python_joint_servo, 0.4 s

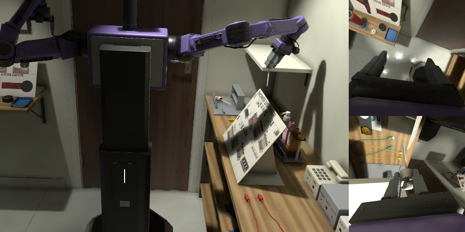R joints 60 143 107 84 1 -127 -33, 101 -656 383, 21 37 -91, -46 85 25, 31. L joints 106 123 126 138 -21 -138 -102, 257 449 453, 41 14 -90, 19 -98 -6, 94. Torso joints 828. Base. Camera -1521 -147 828, 91 -4 -41, -2 -100 5
right.servo_j([1.053, 2.493, 1.870, 1.467, 0.017, -2.209, -0.583])
right.gripper.move(0.031)
left.servo_j([1.855, 2.155, 2.195, 2.411, -0.358, -2.404, -1.777])
left.gripper.move(0.094)
torso.move(0.828)
base.move(0.000, 0.000, 0.000)

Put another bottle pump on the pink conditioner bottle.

right.servo_j([1.350, 2.498, 1.611, 1.215, -0.105, -2.054, -0.756])
right.gripper.move(0.021)
left.servo_j([1.856, 2.155, 2.194, 2.411, -0.359, -2.404, -1.777])
